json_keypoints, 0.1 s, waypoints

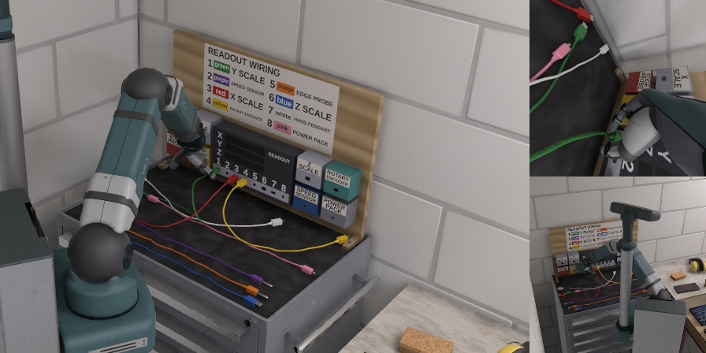R 494 538 72, 55 -6 -83, -4 99 -10, 13, tips 13 14 124, 21 43 117, 5 40 64. Base. Camera -255 -1235 1118, 41 78 -48, 90 -43 6
{"arm": {"points": [427.5, 545.6, 171.4, 494.6, 521.5, 73.5, 493.3, 554.2, 70.1], "thumb": [13.3, 13.6, 124.0], "index": [20.5, 43.1, 117.5], "middle": [5.1, 40.0, 63.8]}, "base": [0.0, 0.0, 0.000]}

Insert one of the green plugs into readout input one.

{"arm": {"points": [433.8, 545.9, 173.4, 496.1, 516.8, 73.6, 495.2, 549.7, 69.0], "thumb": [13.1, 13.6, 123.8], "index": [20.5, 42.9, 117.3], "middle": [5.0, 39.5, 64.4]}, "base": [-0.1, 0.0, 0.001]}
